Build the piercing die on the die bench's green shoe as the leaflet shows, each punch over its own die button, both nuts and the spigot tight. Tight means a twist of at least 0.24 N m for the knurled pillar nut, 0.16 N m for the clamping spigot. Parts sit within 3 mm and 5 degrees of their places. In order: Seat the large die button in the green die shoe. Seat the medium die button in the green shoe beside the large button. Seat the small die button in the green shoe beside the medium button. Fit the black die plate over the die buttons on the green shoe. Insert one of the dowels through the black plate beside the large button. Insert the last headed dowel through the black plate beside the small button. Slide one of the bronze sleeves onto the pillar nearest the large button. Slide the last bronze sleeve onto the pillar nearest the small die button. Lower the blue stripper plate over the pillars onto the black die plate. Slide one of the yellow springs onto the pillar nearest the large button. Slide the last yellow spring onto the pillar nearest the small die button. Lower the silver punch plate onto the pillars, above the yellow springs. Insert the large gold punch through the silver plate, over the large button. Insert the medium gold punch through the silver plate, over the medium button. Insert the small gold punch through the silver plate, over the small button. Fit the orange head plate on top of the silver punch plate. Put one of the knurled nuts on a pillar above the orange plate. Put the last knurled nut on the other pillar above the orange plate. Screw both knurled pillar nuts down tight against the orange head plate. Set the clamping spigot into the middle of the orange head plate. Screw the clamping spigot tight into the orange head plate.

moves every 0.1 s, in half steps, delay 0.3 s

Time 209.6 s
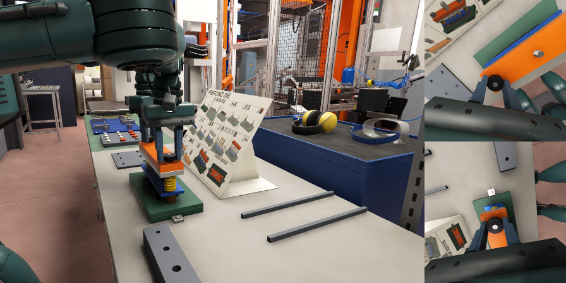C515 R479550402500600500405500469031e483487328 L459551447499600500452500412031e400486492

R500498500502612499500e498486501 L502496499499610498500e498504501
R500498500502612499500 L502496499499612498500
R500498500500610500500 L502496499499612498500
R500498500500612500500 L502496499499612498500e498502501
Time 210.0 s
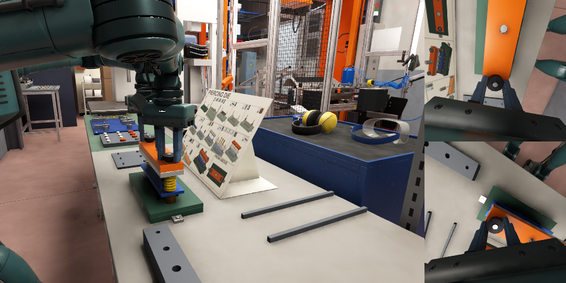C515 R479550402500600500412500547031e483485328 L459551447499600500404499474031e400488492

R500498500500612500500 L502496499499612498500
R500496500500612500500e497482502 L502496499499612498500
R500496500502612499500 L502496499499612498500
R500496500502612499500 L502496499499610498500
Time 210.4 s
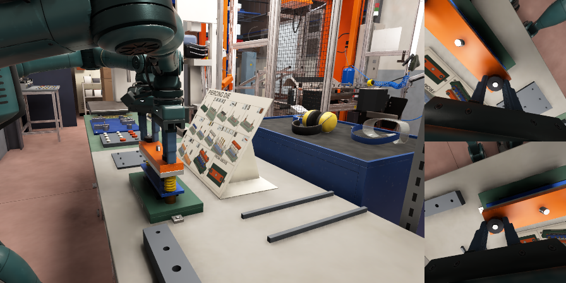C515 R479550402500600500473500596031e482483329 L459551447499600501414499551031e400489492

R500496500502614499500 L502496499499612498500e498502501
R500496500502612499500e495482503 L500494500499612498500
R500496500502604499510 L500494500499606498510
R500496500502566499509 L500494500499568498509
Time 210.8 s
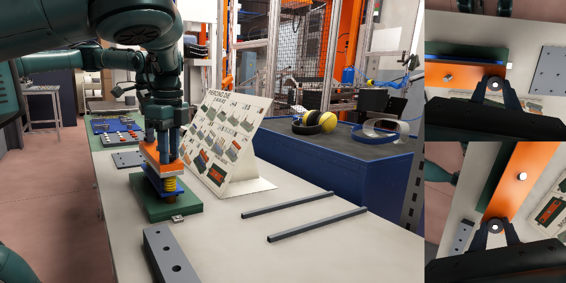C515 R479550402500600500551500586031e482480329 L459551447499600501477499597031e401490493

R499500498500526500500 L500496500
R500502500 L500504500498504501500
R500502500500492500500 L500504500498492501500
R500500500500454500500 L500502500498456501500
